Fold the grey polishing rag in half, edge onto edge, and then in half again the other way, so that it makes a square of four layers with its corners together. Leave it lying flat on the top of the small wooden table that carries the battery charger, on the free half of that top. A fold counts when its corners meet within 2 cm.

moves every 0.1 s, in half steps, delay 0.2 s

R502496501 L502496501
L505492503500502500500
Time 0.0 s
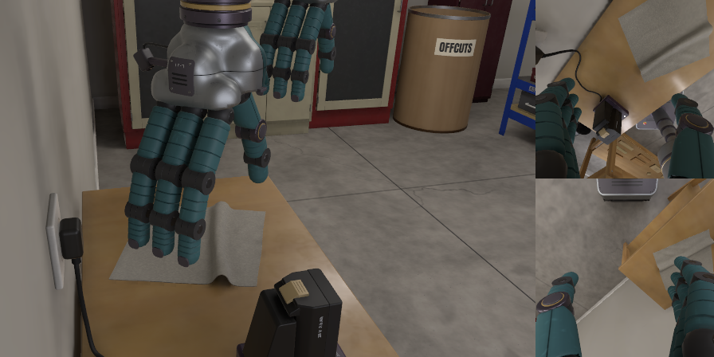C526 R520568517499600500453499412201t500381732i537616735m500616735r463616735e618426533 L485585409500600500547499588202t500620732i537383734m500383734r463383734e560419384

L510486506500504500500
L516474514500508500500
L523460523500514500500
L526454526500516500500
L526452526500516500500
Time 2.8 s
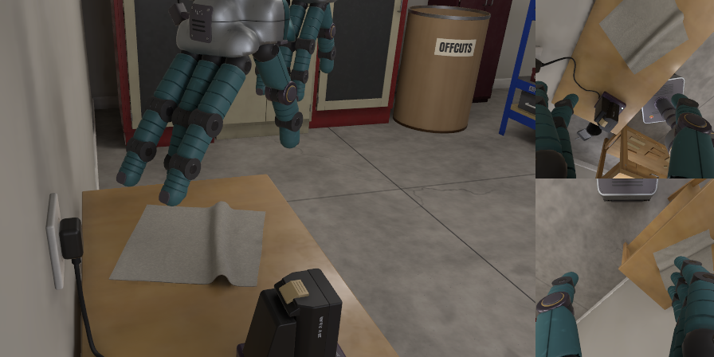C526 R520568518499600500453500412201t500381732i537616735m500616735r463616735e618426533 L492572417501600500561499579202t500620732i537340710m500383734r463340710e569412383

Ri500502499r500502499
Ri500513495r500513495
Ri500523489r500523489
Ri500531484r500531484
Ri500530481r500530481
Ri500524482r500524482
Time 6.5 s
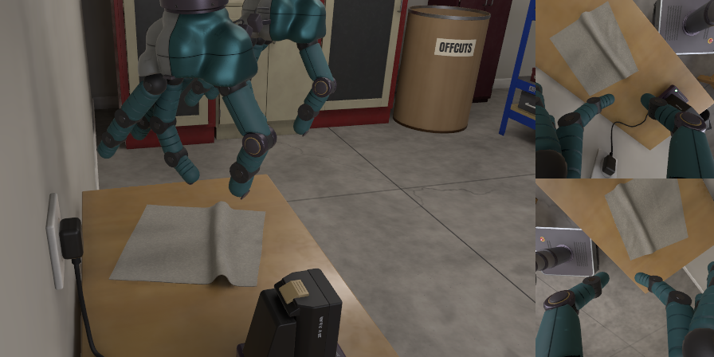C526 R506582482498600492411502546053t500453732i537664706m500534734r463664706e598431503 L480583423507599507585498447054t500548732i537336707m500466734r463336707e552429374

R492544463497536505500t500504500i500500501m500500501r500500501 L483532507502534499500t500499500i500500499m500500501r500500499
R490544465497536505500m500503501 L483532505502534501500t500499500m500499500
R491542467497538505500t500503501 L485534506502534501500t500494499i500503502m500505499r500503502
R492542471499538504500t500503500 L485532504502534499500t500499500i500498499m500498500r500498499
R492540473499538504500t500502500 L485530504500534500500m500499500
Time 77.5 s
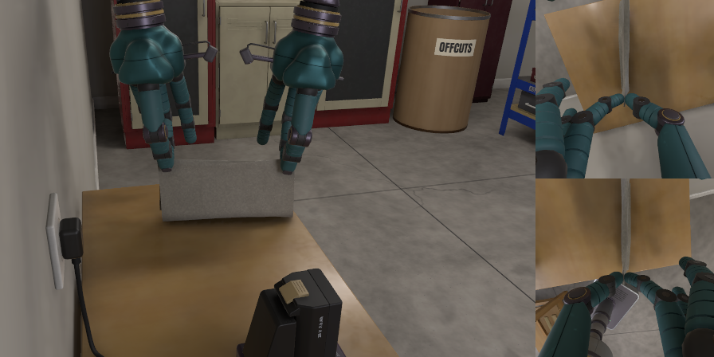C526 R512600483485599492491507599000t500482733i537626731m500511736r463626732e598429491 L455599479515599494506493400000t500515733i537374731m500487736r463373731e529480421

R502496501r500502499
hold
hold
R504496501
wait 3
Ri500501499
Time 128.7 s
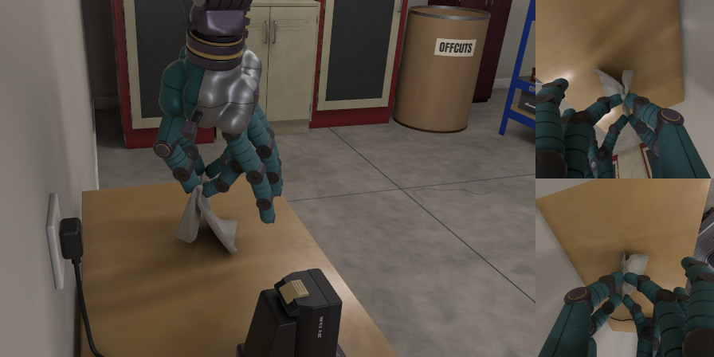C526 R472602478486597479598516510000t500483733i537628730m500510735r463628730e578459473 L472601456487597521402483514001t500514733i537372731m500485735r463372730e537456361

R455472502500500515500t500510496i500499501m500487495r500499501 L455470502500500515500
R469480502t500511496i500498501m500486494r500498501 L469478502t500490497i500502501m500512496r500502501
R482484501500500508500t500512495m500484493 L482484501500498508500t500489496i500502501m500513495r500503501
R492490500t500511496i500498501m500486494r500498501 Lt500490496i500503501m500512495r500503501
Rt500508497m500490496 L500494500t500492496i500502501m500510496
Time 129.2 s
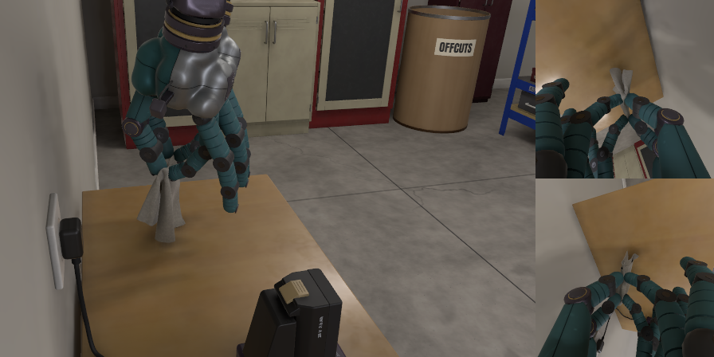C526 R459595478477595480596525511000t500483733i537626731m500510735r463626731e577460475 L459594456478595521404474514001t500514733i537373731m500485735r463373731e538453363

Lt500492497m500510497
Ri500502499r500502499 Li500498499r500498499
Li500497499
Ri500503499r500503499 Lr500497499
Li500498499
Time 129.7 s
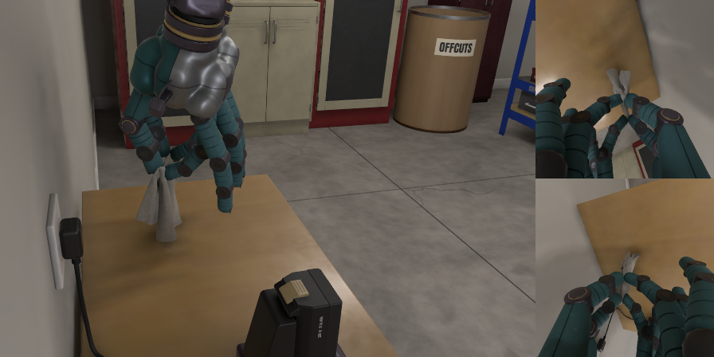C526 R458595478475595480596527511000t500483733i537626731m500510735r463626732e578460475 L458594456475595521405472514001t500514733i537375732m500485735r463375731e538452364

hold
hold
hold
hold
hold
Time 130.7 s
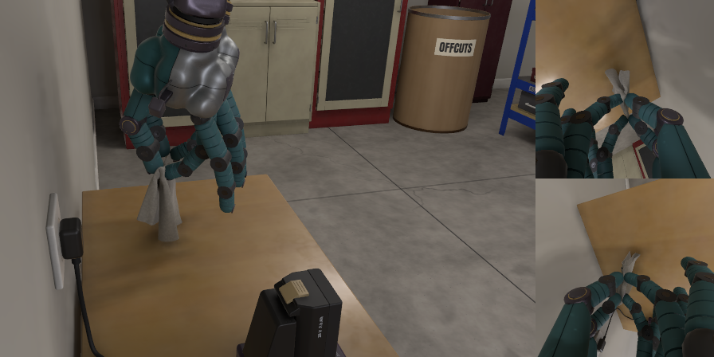C526 R458595478475595480596527511000t500483733i537628731m500510735r463628731e578460475 L458594456475595521405472514001t500514733i537372731m500485735r463372731e538452364

hold
hold
hold
hold
hold
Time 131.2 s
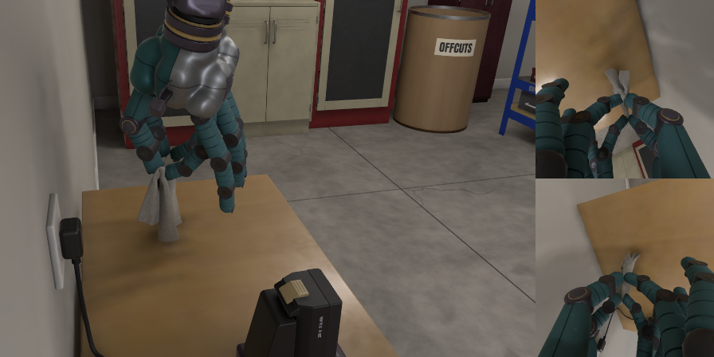C526 R458595478475595480596527511000t500483733i537628731m500510735r463628731e578460475 L458594456475595521405472514001t500514733i537372731m500485735r463372731e538452364

hold
hold
hold
hold
hold
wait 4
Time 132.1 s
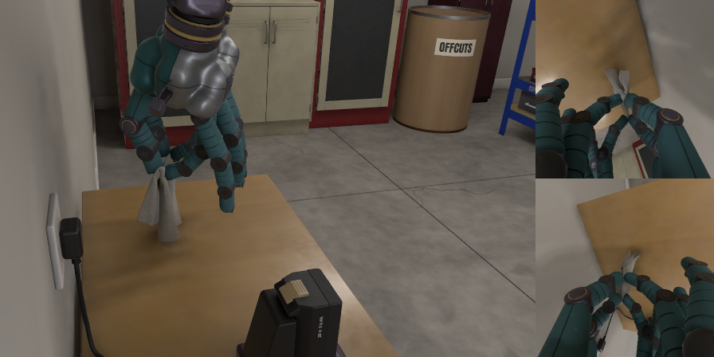C526 R458595478475595480596527511000t500483733i537628731m500510735r463628731e578460475 L458594456475595521405472514001t500514733i537372731m500485735r463372731e538452364

hold
hold
hold
hold
hold
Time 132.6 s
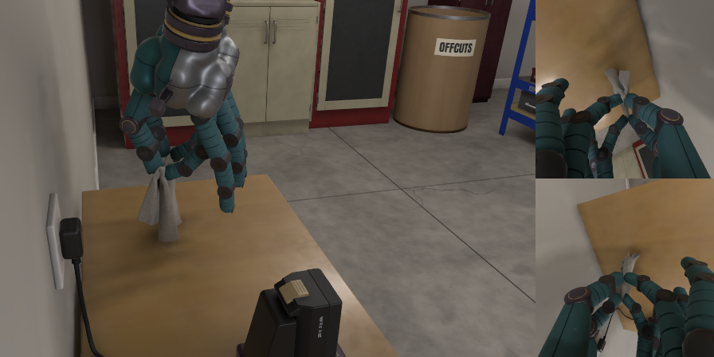C526 R458595478475595480596527511000t500483733i537628731m500510735r463628731e578460475 L458594456475595521405472514001t500514733i537372731m500485735r463372731e538452364

hold
hold
hold
hold
hold
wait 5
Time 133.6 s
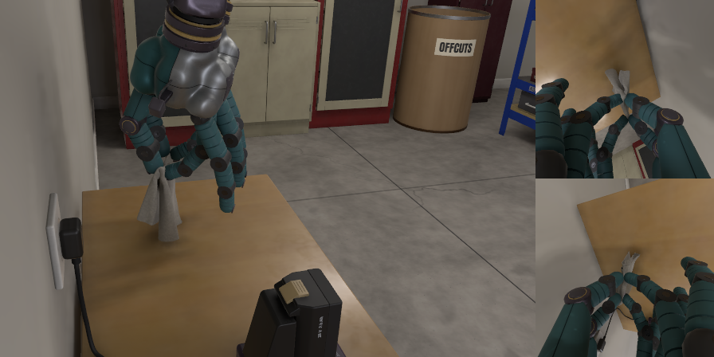C526 R458595478475595480596527511000t500483733i537628731m500510735r463628731e578460475 L458594456475595521405472514001t500514733i537372731m500485735r463372731e538452364

hold
hold
hold
hold
hold
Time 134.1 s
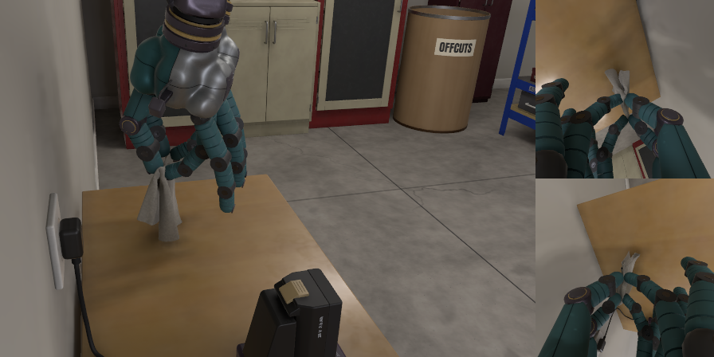C526 R458595478475595480596527511000t500483733i537628731m500510735r463628731e578460475 L458594456475595521405472514001t500514733i537372731m500485735r463372731e538452364

hold
hold
hold
hold
hold
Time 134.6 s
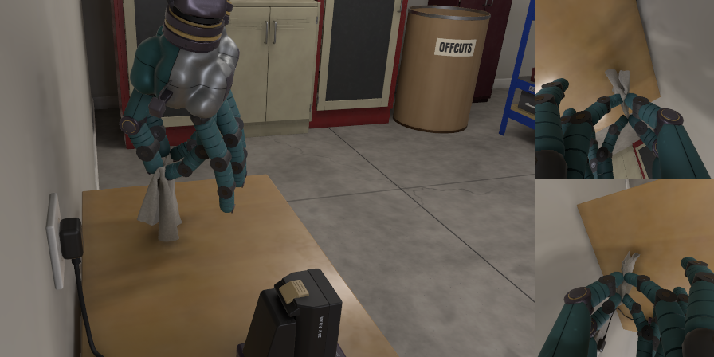C526 R458595478475595480596527511000t500483733i537628731m500510735r463628731e578460475 L458594456475595521405472514001t500514733i537372731m500485735r463372731e538452364

hold
hold
hold
hold
hold
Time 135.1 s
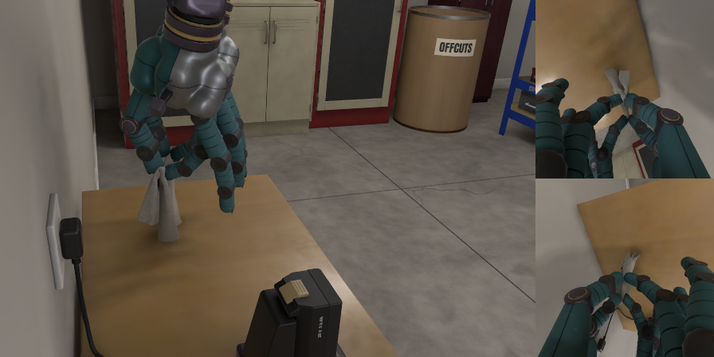C526 R458595478475595480596527511000t500483733i537628731m500510735r463628731e578460475 L458594456475595521405472514001t500514733i537372731m500485735r463372731e538452364

hold
hold
hold
hold
hold
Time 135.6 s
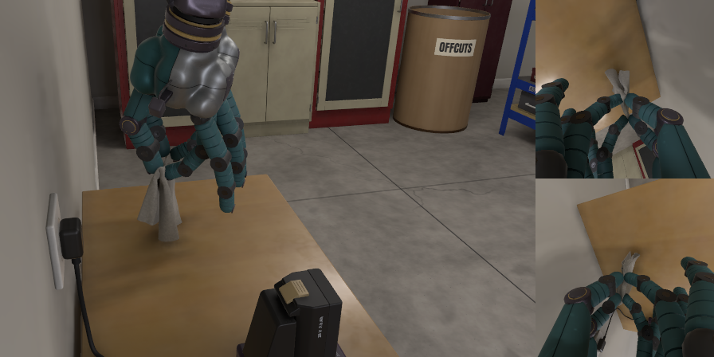C526 R458595478475595480596527511000t500483733i537628731m500510735r463628731e578460475 L458594456475595521405472514001t500514733i537372731m500485735r463372731e538452364

hold
hold
hold
hold
hold
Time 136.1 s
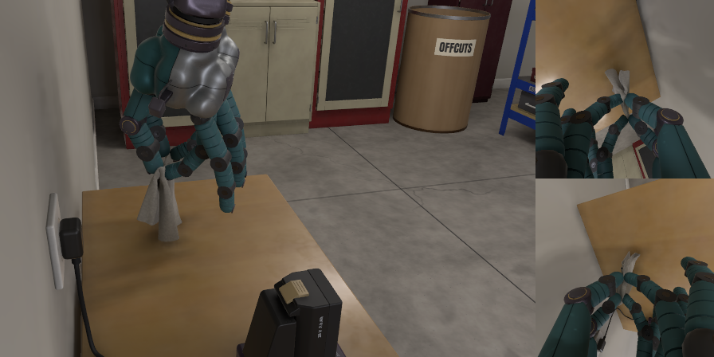C526 R458595478475595480596527511000t500483733i537628731m500510735r463628731e578460475 L458594456475595521405472514001t500514733i537372731m500485735r463372731e538452364

hold
hold
hold
hold
hold
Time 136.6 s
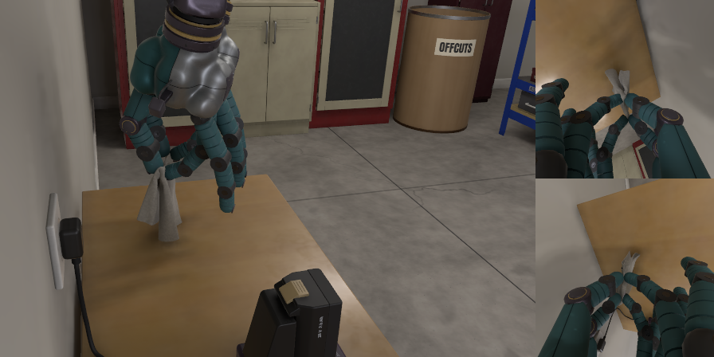C526 R458595478475595480596527511000t500483733i537628731m500510735r463628731e578460475 L458594456475595521405472514001t500514733i537372731m500485735r463372731e538452364

hold
hold
hold
hold
hold
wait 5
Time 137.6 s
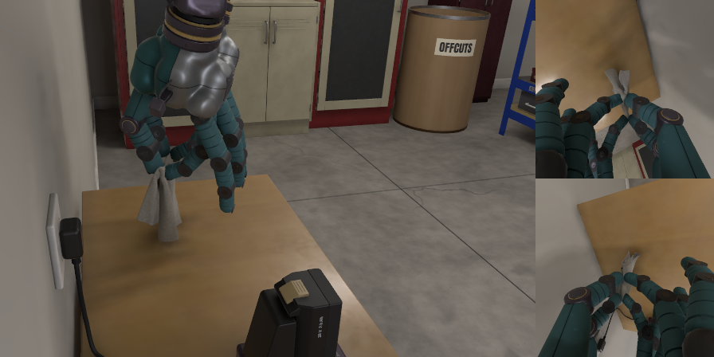C526 R458595478475595480596527511000t500483733i537628731m500510735r463628731e578460475 L458594456475595521405472514001t500514733i537372731m500485735r463372731e538452364

hold
hold
hold
hold
hold
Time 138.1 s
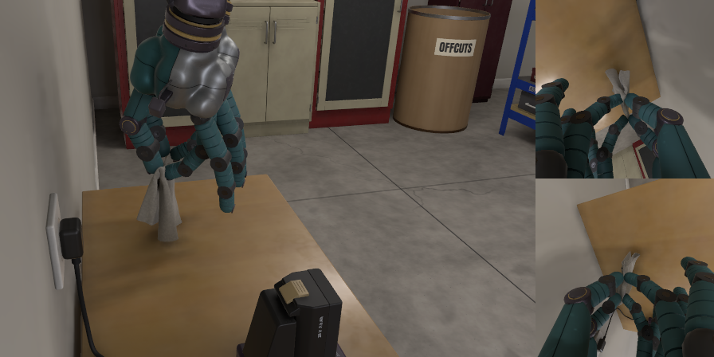C526 R458595478475595480596527511000t500483733i537628731m500510735r463628731e578460475 L458594456475595521405472514001t500514733i537372731m500485735r463372731e538452364

hold
hold
hold
hold
hold
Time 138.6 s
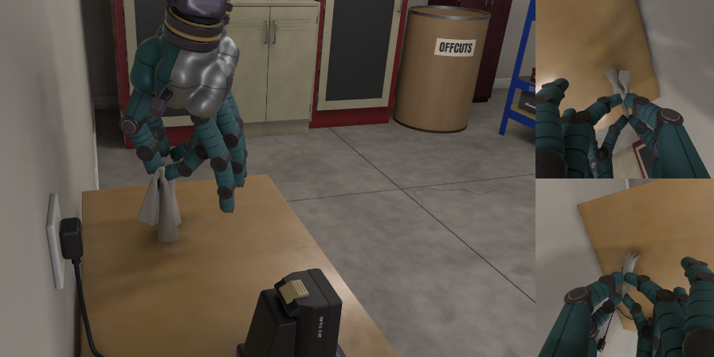C526 R458595478475595480596527511000t500483733i537628731m500510735r463628731e578460475 L458594456475595521405472514001t500514733i537372731m500485735r463372731e538452364

hold
hold
hold
hold
hold
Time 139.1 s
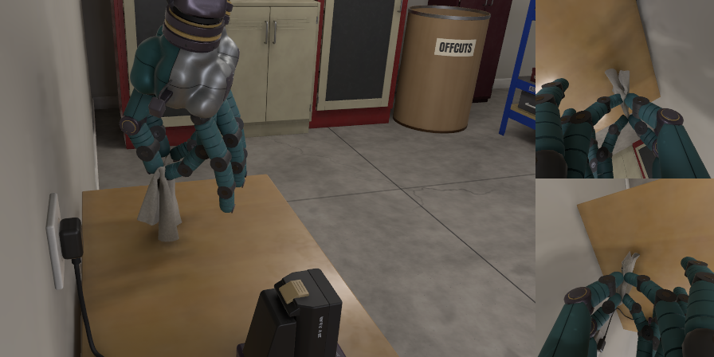C526 R458595478475595480596527511000t500483733i537628731m500510735r463628731e578460475 L458594456475595521405472514001t500514733i537372731m500485735r463372731e538452364

hold
hold
hold
hold
hold
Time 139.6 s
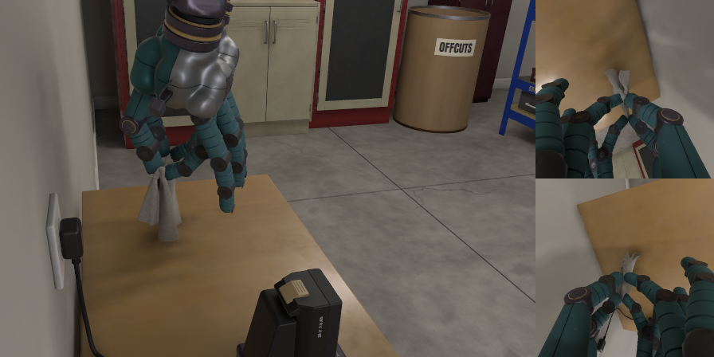C526 R458595478475595480596527511000t500483733i537628731m500510735r463628731e578460475 L458594456475595521405472514001t500514733i537372731m500485735r463372731e538452364

hold
hold
hold
hold
hold
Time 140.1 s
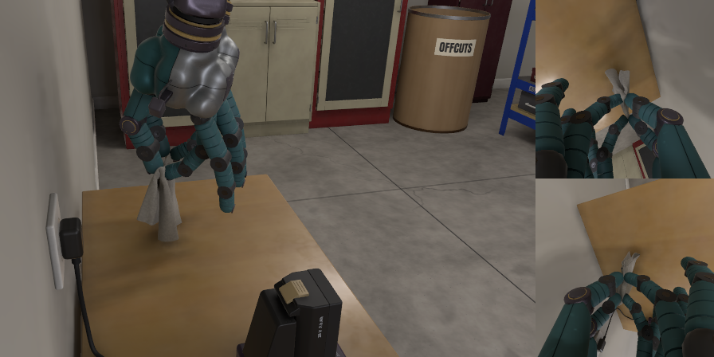C526 R458595478475595480596527511000t500483733i537628731m500510735r463628731e578460475 L458594456475595521405472514001t500514733i537372731m500485735r463372731e538452364

hold
hold
hold
hold
hold
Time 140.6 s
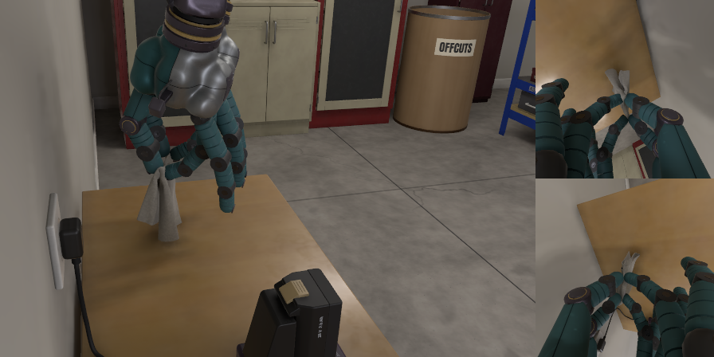C526 R458595478475595480596527511000t500483733i537628731m500510735r463628731e578460475 L458594456475595521405472514001t500514733i537372731m500485735r463372731e538452364

hold
hold
hold
hold
hold
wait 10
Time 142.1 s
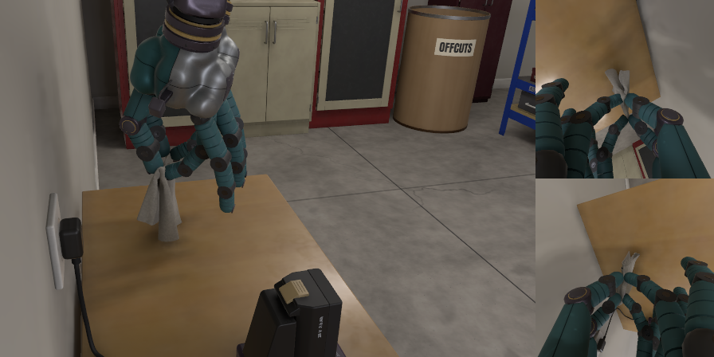C526 R458595478475595480596527511000t500483733i537628731m500510735r463628731e578460475 L458594456475595521405472514001t500514733i537372731m500485735r463372731e538452364

hold
hold
R507492502 L506490500
R511488501 L510486499
R519486501 L518486499
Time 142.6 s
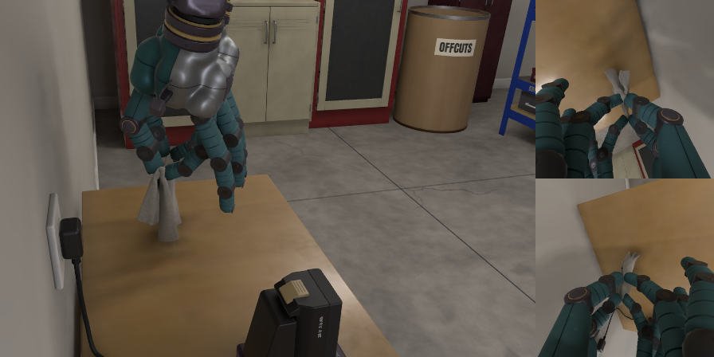C526 R458595478475595480596527511000t500483733i537628731m500510735r463628731e578460475 L458594456475595521405472514001t500514733i537372731m500485735r463372731e538452364

R529490500 L527490499
R538504502 L537504500
R546518502 L546518502
R554530501 L554530501e497506503
R556534501i500499500r500499500 L558536498e497508503
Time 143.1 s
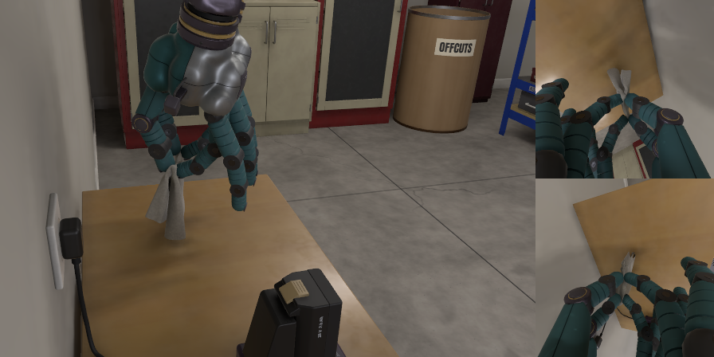C526 R464594478475595480595528511000t500483733i537628731m500510735r463628731e580454475 L464593456475594522405472514001t500514733i537372731m500485735r463372731e540449363

R560536500499500496500t500510496m500488495r500498500 L560538498499502498500e494508508
R562540499t500511496i500498501m500486495r500498501 L560540500499502496500t500491496i500502501m500511495r500502501
R561542502500500494500t500512495i500498501m500485493 L561542502500500494500t500490496m500513495
R561546502499500490500t500513495m500483493r500499501 L562546499500500492500t500491496i500503501m500511495r500503501
R558546500499500490500t500514494m500482492r500498501 L560546498499500490500t500490496m500513495
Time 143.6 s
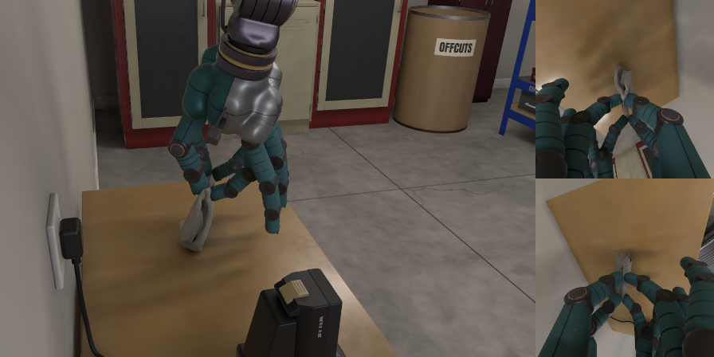C526 R479605477475595480596527510000t500483733i537626731m500510735r463626731e583448477 L479604456476595522405473514001t500514733i537373731m500485735r463373731e541447365

R558544500499500488500m500481492 L558544500499500488500t500489495m500514494
R556542501500500485500t500513495i500499501m500484493 L558540498498500486500t500490496i500501501m500513495r500501500
R552536500500500485500t500512495m500485494 L554536500498502486500t500489495m500514494
R551530498500500485500t500511496i500498501m500487495r500499500 L551532498500500485500t500488495m500516494
R548524501500500485500t500510496m500488495 L548526499500500485500t500491497m500511496
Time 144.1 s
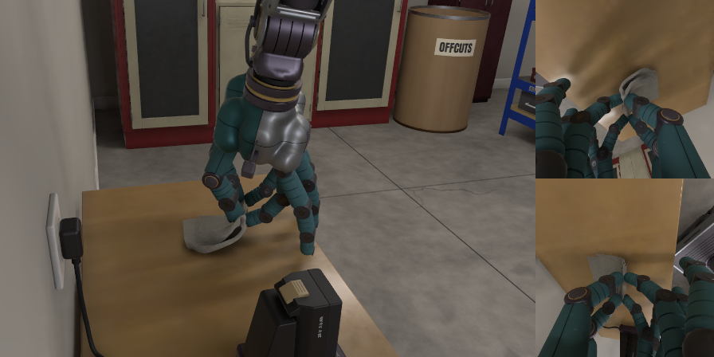C526 R494618477485597479598518510000t500483733i537625732m500510735r463625732e582451478 L494617456485597521403482514000t500514733i537375732m500485735r463376732e538452367

R544518502501500487500t500509497i500500499m500489496 L546518500499500490500t500490496m500513495e488532487
R540510501i500502499r500502499 L542512501500500492500t500491497m500511496e492524492
R532504502501500496500m500490496 L531504500t500492497m500510497e495514495
R521500500i500503499r500503499 L521500500499502496500i500499499m500511496r500499500e495512497
R511500501t500509496m500489495 Li500498499m500510496r500497499
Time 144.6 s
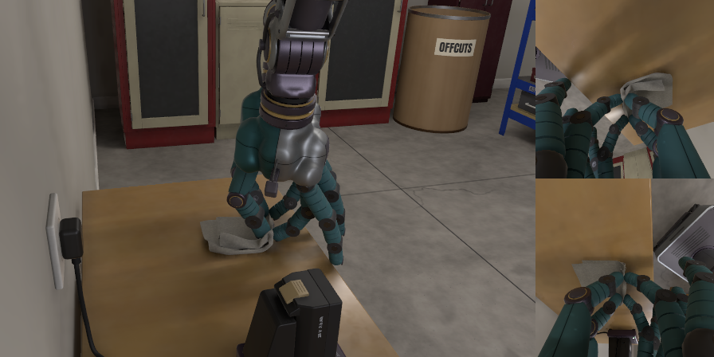C526 R506624477493598479599509510000t500483733i537625732m500510736r463624732e581453476 L505624455494598521401491514001t500514733i537376733m500485735r463376732e535457365

R504500501499498498500m500490496 L506500498499500498500i500497498r500497499
Ri500501499r500501499 L502498499i500497499
Lr500498499
Rt500508497i500501499
Rr500501500
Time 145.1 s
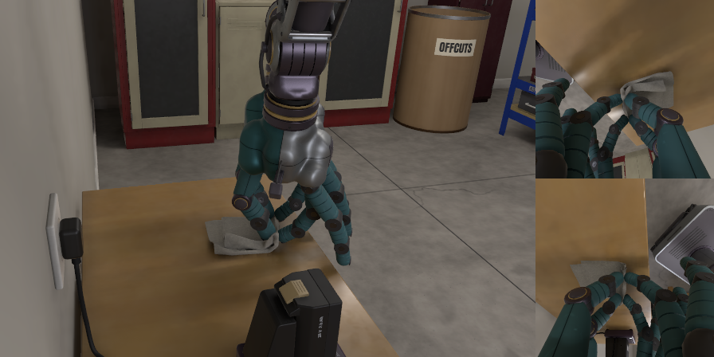C526 R507625477495598479599507511000t500483733i537627731m500511735r463627731e581453476 L507624455496598521401493514001t500514733i537373731m500485735r463373731e535458365

R502494501i500501500 L502494499i500500499
R498488501 L498488501501500502500
R492480500501500504500 L494480500499500504500
R484468500500500508500 L485470500500498508500i500499500
R480460502501498510500 L480460502501498510500
R475454501501496510500t500509496m500489495 L478454502499498511500m500511496
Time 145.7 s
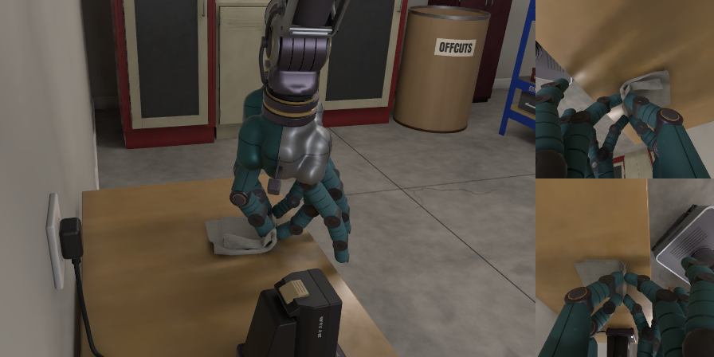C526 R506622477493598479599509511000t500483733i537628730m500511735r463628730e581452475 L506622455494598521401491514001t500514733i537372730m500485735r463372730e536456365

R473454499499496511500t500508497m500489496 L475452499499496511500i500502501m500510496r500501501
R468456498498496509500t500509496i500498501m500488495r500498501 L472456497498496509500m500511496
R466458499500496508500t500510496m500486495 L472458497500496508500i500501500m500510496
R466458497500494508500t500509496i500497501m500488495r500497501 L472458497500494508500
R467460495500494508500t500508497i500497501m500490496r500497501 L472460495500492508500m500511496
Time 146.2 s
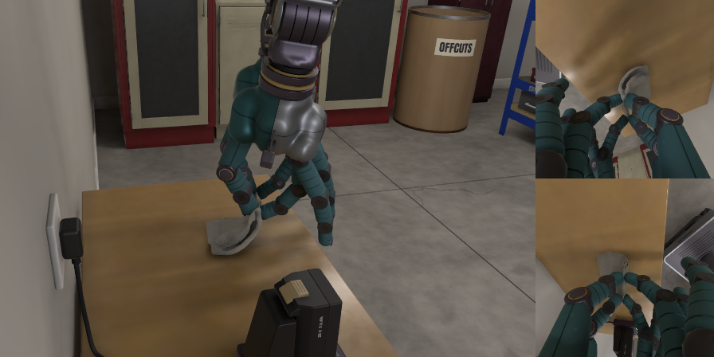C526 R497611477485597479597518514000t500483733i537628731m500511735r463628731e585446477 L498611455485597521402482511001t500514733i537373731m500485735r463373731e541447366

R467464495500494506500t500509496i500499500m500489495r500499500 L472464495499494504500
R465470493499494504500t500508497m500490496 L471470494499494502500t500491496i500501501m500512495r500501500
R465476493499492502500i500502499r500502499 L469474492499492502500t500492496i500502501m500511496r500502501e498504492
R467480493498494501500t500509497m500489496 L471478494499492502500t500492497i500501501m500510497r500501500
R471484494500496500500 L476482494500494500500i500499500r500499499
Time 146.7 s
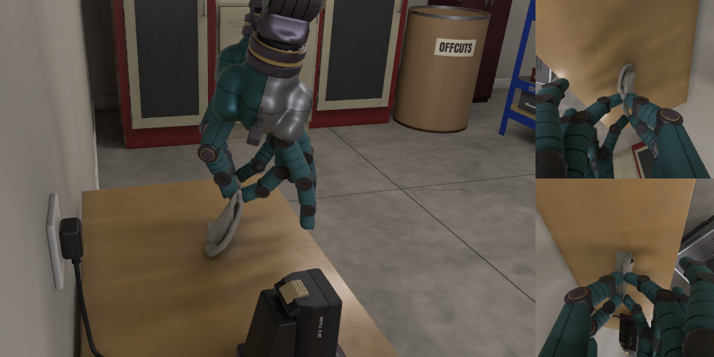C526 R487603475482596478595522520000t500483733i537625732m500511735r463625732e586444476 L489602453479596520403478505001t500514733i537373731m500485735r463374731e544441366

R476488494501496502500t500510496m500487495 L480486495m500510496r500498499
R482490497t500508497m500489496 L486490496501498502500i500499499
R491494498t500509496 L491492498i500499499r500498499
R498496501499500502500t500508497i500501500r500501500 L498494501
hold
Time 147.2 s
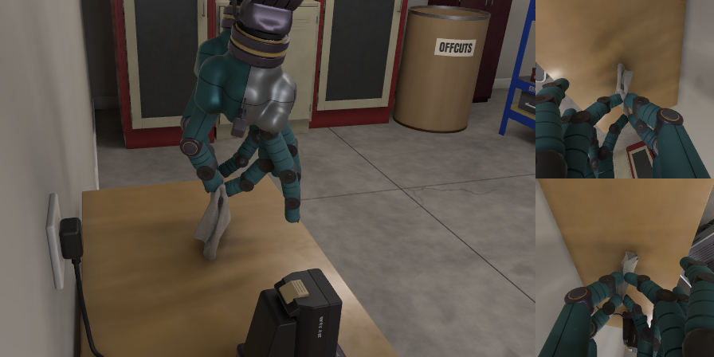C526 R480600473484596477595522524000t500483733i537626731m500511736r463626731e583449475 L483599452478596519403478501001t500514733i537373731m500485735r463373731e544442364

R502494501i500501500r500501500
hold
L502496499
hold
Rr500501499
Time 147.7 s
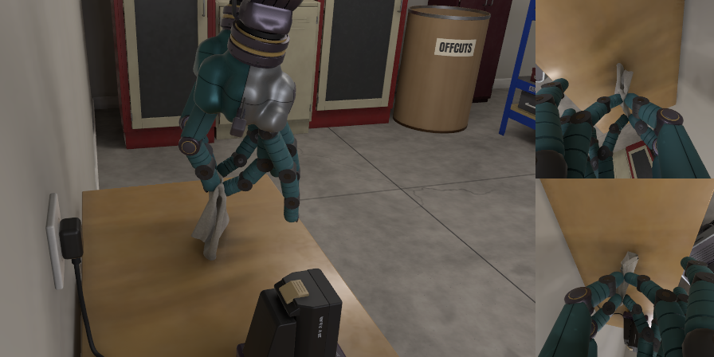C526 R480600473483596477595522523000t500483733i537628731m500511736r463628731e583449476 L483599452478596519403477501001t500514733i537372730m500485735r463372730e545441364

Ri500501499
hold
hold
hold
hold
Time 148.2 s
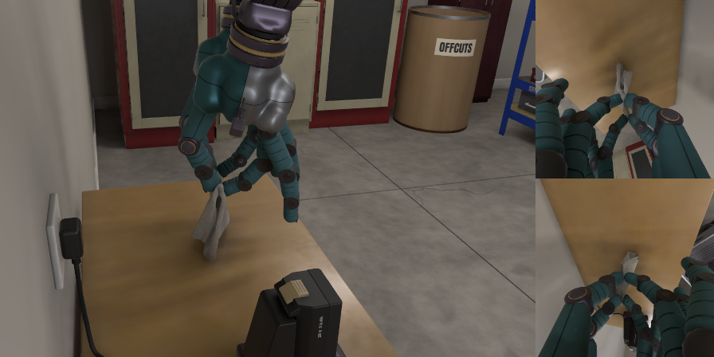C526 R480600473483596477595523523000t500483733i537628730m500511736r463629730e583449476 L483599452478596519403477501001t500514733i537372730m500485735r463372730e545441364

hold
hold
hold
hold
hold
hold
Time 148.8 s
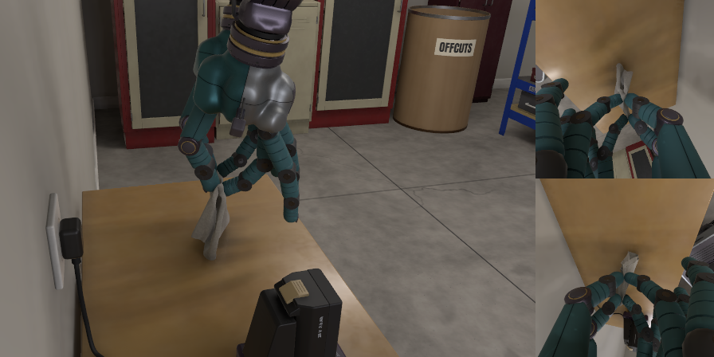C526 R480600473483596477595523523000t500483733i537629730m500511736r463629730e583449476 L483599452478596519403477501001t500514733i537372730m500485735r463372730e545441364

hold
hold
hold
hold
hold
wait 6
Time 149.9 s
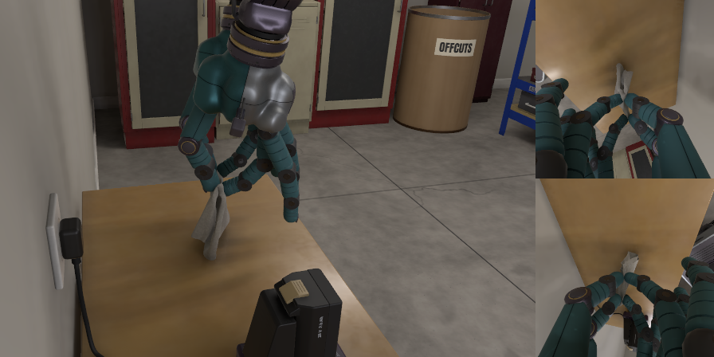C526 R480600473483596477595523523000t500483733i537629730m500511736r463629730e583449476 L483599452478596519403477501001t500514733i537372730m500485735r463372730e545441364

hold
hold
hold
hold
hold
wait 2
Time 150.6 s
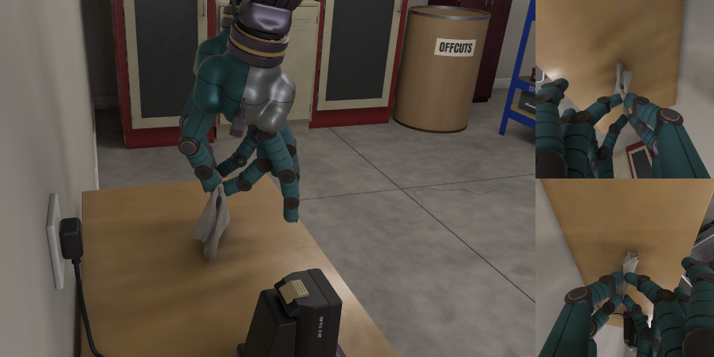C526 R480600473483596477595523523000t500483733i537629730m500511736r463629730e583449476 L483599452478596519403477501001t500514733i537372730m500485735r463372730e545441364

hold
hold
hold
hold
hold
